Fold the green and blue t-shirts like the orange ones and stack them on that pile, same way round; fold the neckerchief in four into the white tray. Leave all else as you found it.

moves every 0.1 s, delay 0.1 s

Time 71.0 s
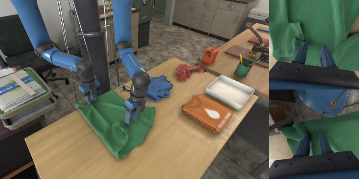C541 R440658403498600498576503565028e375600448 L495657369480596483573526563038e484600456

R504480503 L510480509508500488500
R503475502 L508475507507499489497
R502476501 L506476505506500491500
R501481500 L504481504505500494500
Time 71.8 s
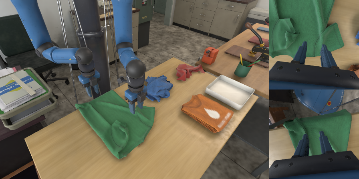C541 R443645405500600500576500565031e376600447 L501643374502600498575500566040e485600453

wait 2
B498502500
B490507499
B481514499
B473519499
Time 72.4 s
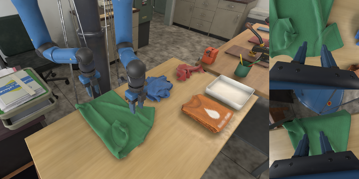C541 R443645406500600501576500565031e378600449 L501643375502600498575500566040e486600454

B467523498
B465524498
B469523498
B475518499
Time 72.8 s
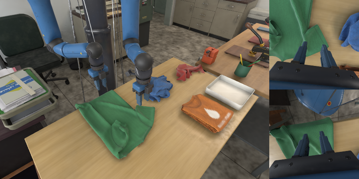C541 R453645421500600500576500565031e387600463 L511643390502600497576500565040e495600468

B483512499
B493505499
hold
hold
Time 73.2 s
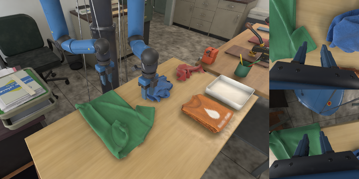C541 R458645429499600500576501565031e392600471 L516643398502600497576500565040e501600476

hold
hold
hold
R506506499 L506507497
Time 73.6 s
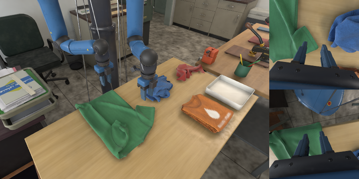C541 R458645428500600500576500565031e392600471 L515643397502600498576500565040e500600476

R511513496 L511515491501500501505
R515518494500499500500 L514521488
R516520494 L516524488501499501500
R513519496 L513522491
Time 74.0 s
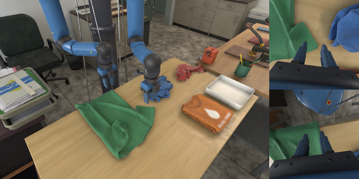C541 R462650427499600500576500565031e395600469 L520649394501600498576500565044e501600472

R509516499 L508518495501499501497
R504514500 L503515498
R500512500 L501512499
R499510500 L500510500
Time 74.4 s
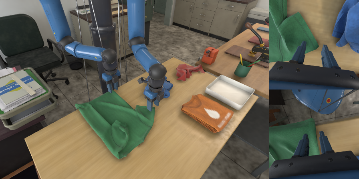C541 R466658425499600500576500565031e398600467 L524658391499600500575500566042e502600468

R500509500 L500508500
R500506500 L500506500
R500503500 L500503500
R500503500500499500500
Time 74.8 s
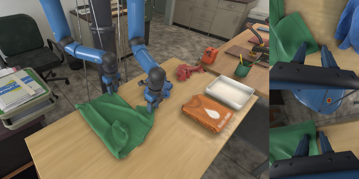C541 R466661425500600500576500565031e398600467 L524661391500600500575500566042e502600468

hold
hold
R499503500500500500495 L499503500500500500493
R499503499500500500490 L498503499500500500486
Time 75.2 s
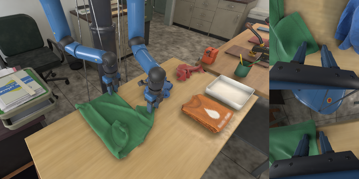C541 R466661425499600499575501566031e398600467 L524661391500600499575501566042e502600468

R498503498 L498502499
R497503498501500499485 L498502498501500500480
R497503498 L498503498
R497503499500500500494 L498503499501500499490
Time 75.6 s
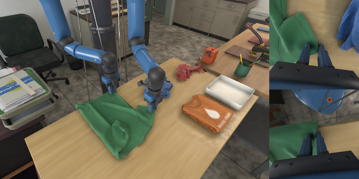C541 R466661425500600499575500566015e398600467 L523661390499600499575501566022e502600468

R497503499 L498502499
R498503499501500500496 L498503499501500500493
R497503498 L498503499
R497503498 L498503499500500500495
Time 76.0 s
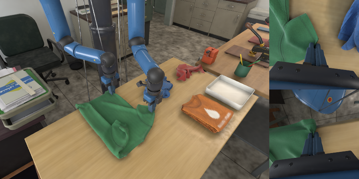C541 R465661424500600499575500566004e398600467 L522661389500600500575500566006e502600467

R497503498 L498503499
R497503498500500501500 L498503499
L498503499
hold
